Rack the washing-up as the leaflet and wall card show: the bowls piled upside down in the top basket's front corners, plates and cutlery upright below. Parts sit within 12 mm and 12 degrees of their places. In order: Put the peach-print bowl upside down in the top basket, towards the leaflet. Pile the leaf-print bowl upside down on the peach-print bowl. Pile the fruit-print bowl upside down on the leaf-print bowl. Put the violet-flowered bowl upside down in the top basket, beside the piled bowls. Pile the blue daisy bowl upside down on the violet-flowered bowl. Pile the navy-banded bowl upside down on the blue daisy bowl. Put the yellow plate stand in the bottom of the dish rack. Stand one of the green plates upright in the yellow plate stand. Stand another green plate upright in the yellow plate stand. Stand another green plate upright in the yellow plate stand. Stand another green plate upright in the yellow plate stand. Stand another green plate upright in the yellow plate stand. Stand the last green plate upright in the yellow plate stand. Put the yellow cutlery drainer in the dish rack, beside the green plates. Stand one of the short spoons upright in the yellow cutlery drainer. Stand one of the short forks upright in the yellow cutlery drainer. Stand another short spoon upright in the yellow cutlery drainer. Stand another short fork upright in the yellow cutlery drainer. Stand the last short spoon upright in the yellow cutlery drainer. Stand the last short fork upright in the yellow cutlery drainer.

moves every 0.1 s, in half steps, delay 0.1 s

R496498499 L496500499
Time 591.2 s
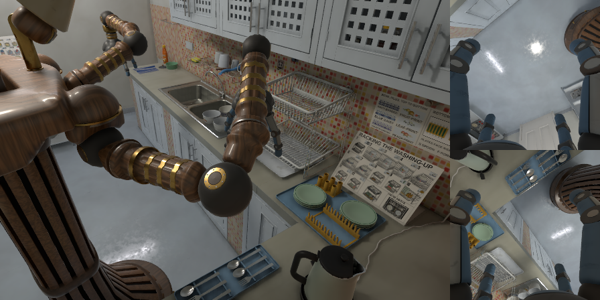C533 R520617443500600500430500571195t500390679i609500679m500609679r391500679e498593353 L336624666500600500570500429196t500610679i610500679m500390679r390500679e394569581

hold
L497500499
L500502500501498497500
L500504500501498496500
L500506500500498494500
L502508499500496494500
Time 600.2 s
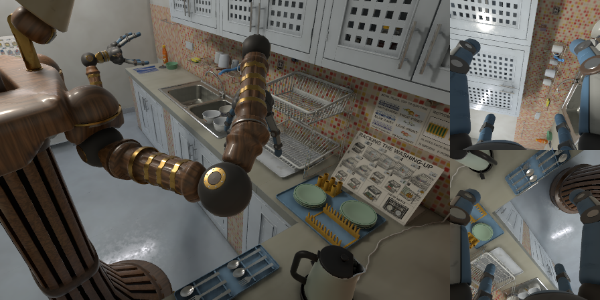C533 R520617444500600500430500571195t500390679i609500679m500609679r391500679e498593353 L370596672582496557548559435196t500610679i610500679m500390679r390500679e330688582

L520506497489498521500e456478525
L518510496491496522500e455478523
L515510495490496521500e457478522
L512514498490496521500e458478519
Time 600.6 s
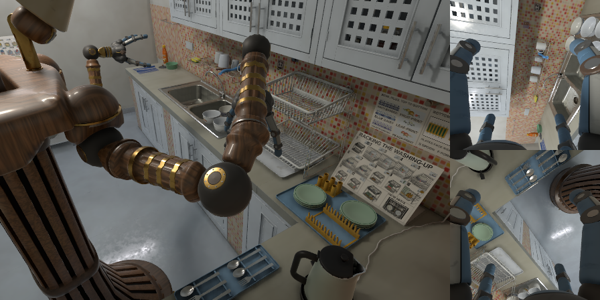C533 R520617444500600500430500571195t500390679i609500679m500609679r391500679e498594353 L375599672579514559541560431196t500610679i610500679m500390679r390500679e320683586

L508518499492494520500e455478516
L504524499492492520500e454480513
L501528497490492521500e455480512
L497532499490490521500e455478510
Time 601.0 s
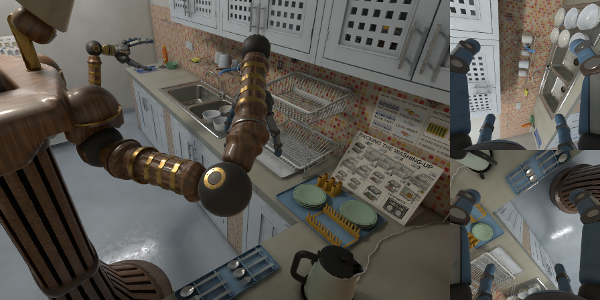C533 R520617444500600500430500571195t500390679i609500679m500609679r391500679e498594353 L377605672572530562535562430196t500610679i610500679m500390679r390500679e310679589

L494536500490490521500e454480508
L492540501490490521500e455480506
L490542502490490519500e457480505
L487544500490490519500e456482503
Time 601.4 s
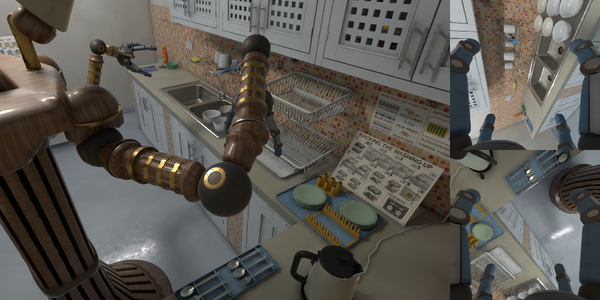C533 R520617444500600500430500571195t500390679i609500679m500609679r391500679e498593353 L375615672561544565532562428196t500610679i610500679m500390679r390500679e299675590

L489546498492490518500e458482502
L494546494491492516500e462482501
L501548491488494515500e465478504
L510550486488496513500e470476506
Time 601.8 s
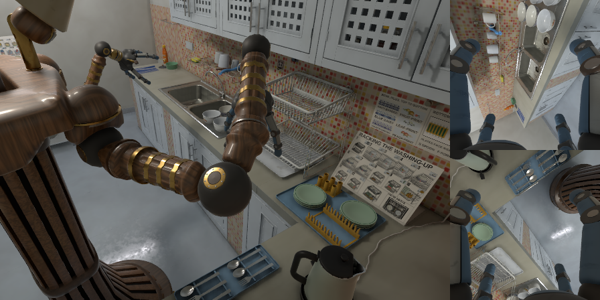C533 R520617444500600500430500571195t500390679i609500679m500609679r391500679e498593353 L374626672550556566529560426196t500610679i610500679m500390679r390500679e290671590

L518552481485498512500e475478507
L524552478485500512500e479476508
L529554475485502512500e484476508
L535558468484504510500e487476511
